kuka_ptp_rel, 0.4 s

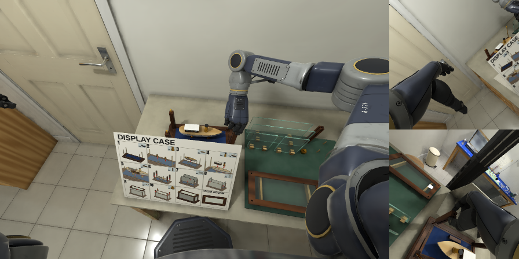R joints 35 86 -107 66 120 -102 -137, 431 -219 1005, -4 0 -100, -98 22 4, 5, tips 15 34 124, 15 63 125, 6 45 64, -10 42 57, -22 41 52. L joints 93 68 -44 102 99 -95 -26, 382 406 1232, 18 -11 -98, -85 49 -21, 96, tips 15 12 123, 21 -106 124, 4 -106 125, -13 -107 122, -28 -104 102. Torso joints 693. Base. Head -9 56. Camera 103 -10 1542, 54 -8 -84, -15 -99 0

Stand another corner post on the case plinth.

R: PTP_REL {A1 -1.99, A2 -4.61, A3 -2.36, A4 -4.59, A5 -2.51, A6 2.76, A7 -2.95}
R: GRIP(0.0)
R: SET_thumb({thumb_x 0.5, thumb_y -1.3, thumb_z 0.6})
R: SET_middle({middle_x 0.0, middle_y -1.1, middle_z 0.5})
R: SET_ring({ring_x 0.1, ring_y -0.2, ring_z 1.4})
L: PTP_REL {A1 -0.23, A2 0.72, A3 0.38, A4 -0.27, A5 0.43, A6 -0.16, A7 0.43}
SET_torso({t1 -4.4})
